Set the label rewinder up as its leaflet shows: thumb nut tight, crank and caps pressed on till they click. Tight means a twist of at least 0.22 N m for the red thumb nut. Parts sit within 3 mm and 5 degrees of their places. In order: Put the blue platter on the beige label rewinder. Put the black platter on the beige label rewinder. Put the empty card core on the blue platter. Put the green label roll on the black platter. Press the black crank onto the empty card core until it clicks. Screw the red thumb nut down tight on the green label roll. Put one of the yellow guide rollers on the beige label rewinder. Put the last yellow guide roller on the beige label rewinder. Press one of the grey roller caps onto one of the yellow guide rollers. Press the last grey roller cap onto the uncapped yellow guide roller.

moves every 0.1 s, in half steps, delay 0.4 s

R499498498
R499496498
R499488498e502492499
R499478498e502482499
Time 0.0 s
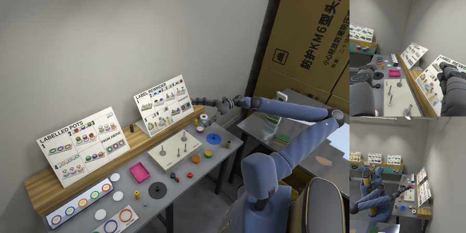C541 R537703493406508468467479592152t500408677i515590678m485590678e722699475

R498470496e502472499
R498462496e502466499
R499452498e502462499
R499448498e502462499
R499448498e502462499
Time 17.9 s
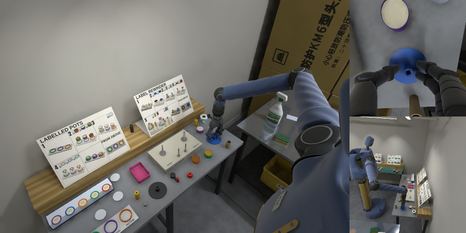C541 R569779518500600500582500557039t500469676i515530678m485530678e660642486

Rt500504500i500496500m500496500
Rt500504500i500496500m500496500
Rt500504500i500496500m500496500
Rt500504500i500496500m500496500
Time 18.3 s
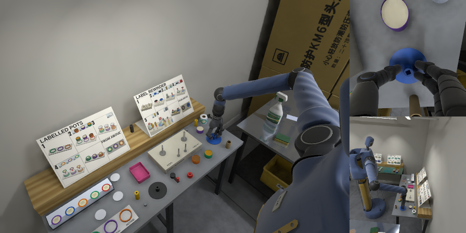C541 R569779518500600500582500557031t500473676i515527678m485527678e660642486

Rt500504500i500496500m500496500
Rt500499500i500496500m500500501
Ri500496500m500501500
R501494497i500496501
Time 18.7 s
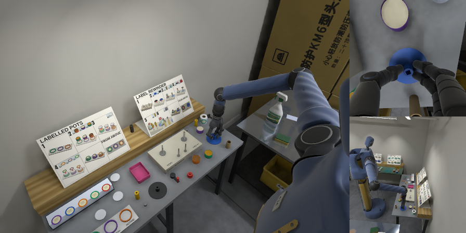C541 R569779518500600500582500557021t500479676i515521678m485521678e660642486

R501488497i500496501
R500472496i500495500
R498452496i500494499
R491430496500506500500i500494499
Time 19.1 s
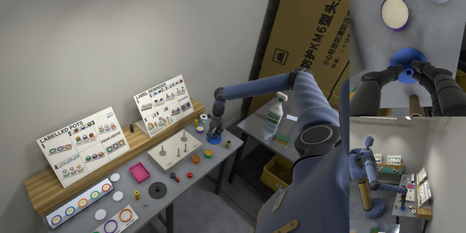C541 R569779518500600500582500557017t500479676i515517678m485521678e660642486

R483410493500512500500i500499500
R468404487499518498500t500503499i500499499m500497499
R448410483499522498500t500503500i500498500m500497500e472498511
R429422477499526498500t500504500m500496500e452508516
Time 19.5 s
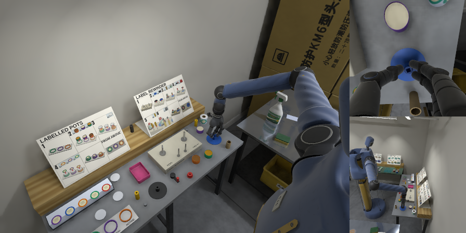C541 R569776518500600500582500557016t500478676i515512678m485521678e662639485

R416432474499526498500t500503501m500496501e438518519
R421450474499522498500t500504500m500496500e435522519
R432466479500516500500t500504500m500495500
R442474481500512500500t500505500m500495500
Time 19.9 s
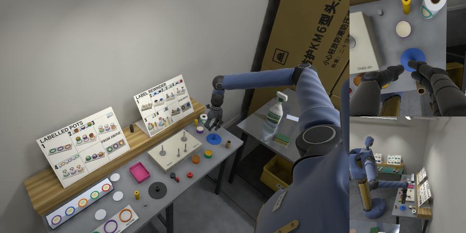C541 R562755516500600500589500546011t500481676i515509677m485519677e661636486

R449480482500510500500t500504500m500495500e452500512
R449490482500508500500t500505500m500495500e452492512
R456496485t500501500m500499500e456496510
R476500490499502498500t500503499i500497499m500498499e473500505
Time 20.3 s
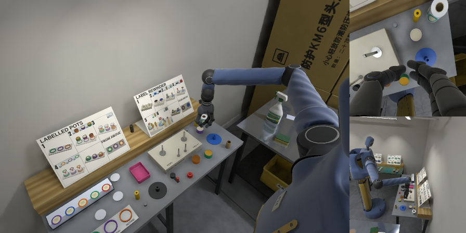C541 R546744512500600500595500531003t500485676i515507678m485514678e650639489

R493498495t500505497i500495498m500496498e488502502
Rt500507497i500494498m500495498
R503496496
R505498497t500504499i500496499
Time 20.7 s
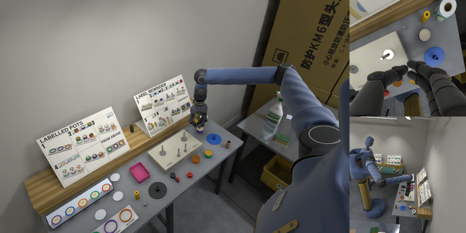C541 R536742509500600500597500526000t500490676i515507678m485509678e640639492

R522506502t500496500i500504500m500505500e519490497
R540516508t500484501i500515500m500516501e531486495
R559526514t500478501i500522500m500523501e549488490
R576536516t500481501i500521501m500519501
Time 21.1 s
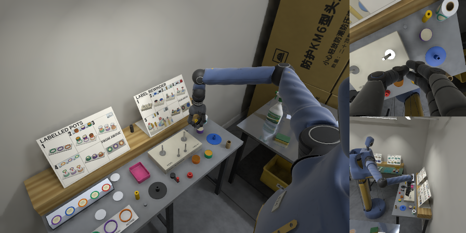C541 R534742508500600500597500525000t500493675i515505677m485506677e639639492

R584540517
R583542519501500502500
R578546520
R572546516
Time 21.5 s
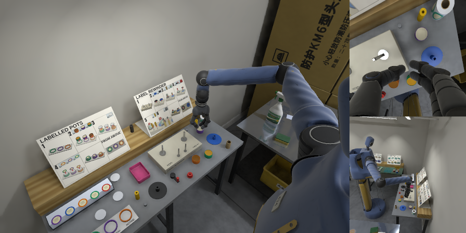C541 R542746511501600500597500525017t500479676i515517677m485520677e645636491

R556538511
R542530507
R527520504
R519514501
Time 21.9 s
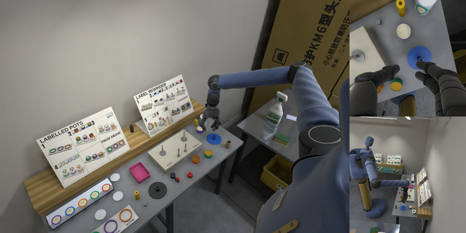C541 R560757515500600500597500525039t500469676i515530678m485530678e658635487

R512508501
R506504499
hold
hold
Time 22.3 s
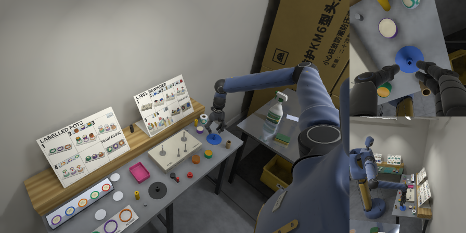C541 R569764517500600500597500525039t500468676i515530678m485531678e663634485

R501500497
R499516498
R497536499
R496544497
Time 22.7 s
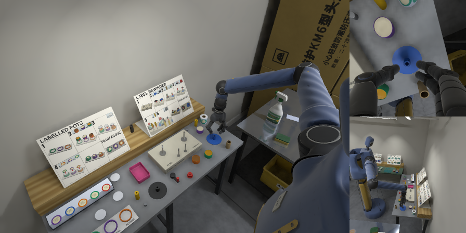C541 R571766518500600500597500525039t500468676i515530678m485531678e664634485

R498540496
R499530498
R501518497
R500510496
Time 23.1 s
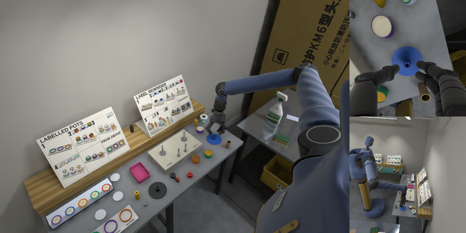C541 R570771518500600500597500525039t500468676i515530678m485531678e662635486

R501506497
hold
R501498497
hold
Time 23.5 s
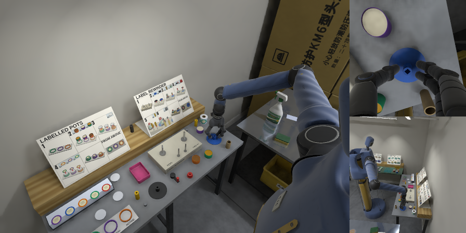C541 R570778518500600499597500525039t500468676i515530678m485531678e659638486

hold
Rt500505500i500495500m500495500
hold
Rt500505500i500495500
Rt500505500i500495500m500495500
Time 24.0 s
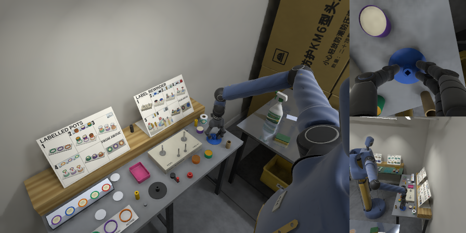C541 R570780518500600500597500525039t500468676i515530678m485531678e659638486

Rt500505500i500495500
Rt500505500i500495500m500496500
Rt500505500i500495500m500495500
Rt500505500i500495500
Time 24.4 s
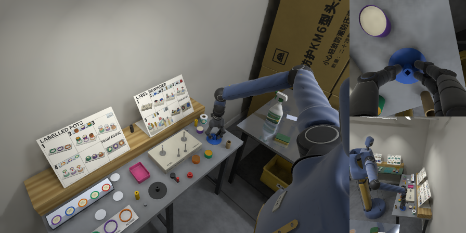C541 R570780518500600500597500525029t500474676i515525678m485526678e659638486

Rt500505500i500495500m500495500
Rt500499500i500495500m500501500
R501492497i500495500
R501486497t500504499i500499499m500497499
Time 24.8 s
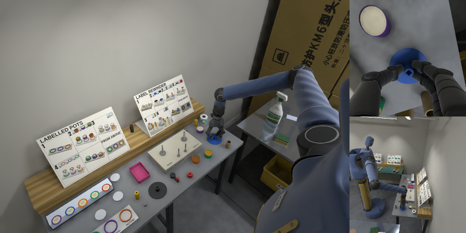C541 R570780518500600500597500525017t500480677i515519678m485521678e659638486

R498472496t500509497i500499498m500494498
R497450495500502500500t500507498i500500499m500495499
R490426494500506500500t500506498i500498499m500494498
R482406492500514500500m500493498
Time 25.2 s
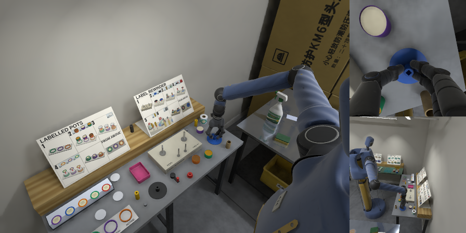C541 R570779518500600500597500525016t500479677i515514678m485521678e659638486

R464402483500520500500t500506498i500497499m500492498
R444410475499522498500t500507497
R425422470499524498500i500497499m500491497
R414436466499526498500
